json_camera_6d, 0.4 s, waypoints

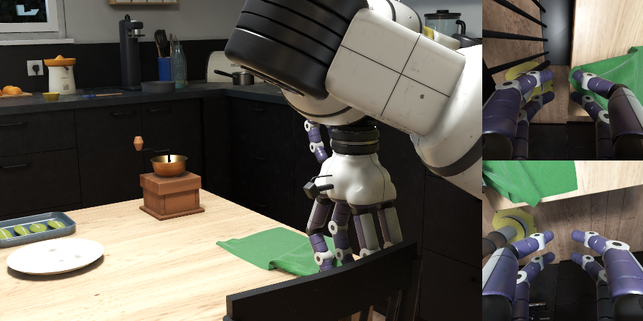R 239 -14 1465, 8 97 23, -41 -18 90, 39, tips 29 -32 234, 29 33 235, -29 33 235, -29 -33 235. L 211 214 1146, 2 98 21, -54 -16 82, 43, tips 29 35 234, 29 -33 234, -29 -33 234, -29 32 234. Camera 1232, -2 -98 -21
{"right": {"position": [0.239, -0.014, 1.465], "rotation": [-0.909, 0.166, -0.382, -0.408, -0.176, 0.896], "gripper": 0.039, "thumb": [0.029, -0.032, 0.234], "index": [0.029, 0.033, 0.235], "middle": [-0.029, 0.033, 0.235], "ring": [-0.029, -0.033, 0.235]}, "left": {"position": [0.211, 0.214, 1.146], "rotation": [-0.839, 0.132, -0.528, -0.544, -0.164, 0.823], "gripper": 0.043, "thumb": [0.029, 0.035, 0.234], "index": [0.029, -0.033, 0.234], "middle": [-0.029, -0.033, 0.234], "ring": [-0.029, 0.032, 0.234]}}

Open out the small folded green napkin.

{"right": {"position": [0.216, -0.011, 1.468], "rotation": [-0.942, 0.174, -0.286, -0.317, -0.193, 0.929], "gripper": 0.040, "thumb": [0.029, -0.032, 0.234], "index": [0.029, 0.033, 0.235], "middle": [-0.029, 0.033, 0.235], "ring": [-0.029, -0.033, 0.235]}, "left": {"position": [0.214, 0.195, 1.139], "rotation": [-0.848, 0.129, -0.514, -0.529, -0.168, 0.832], "gripper": 0.041, "thumb": [0.029, 0.033, 0.234], "index": [0.029, -0.033, 0.235], "middle": [-0.029, -0.033, 0.234], "ring": [-0.029, 0.032, 0.234]}}
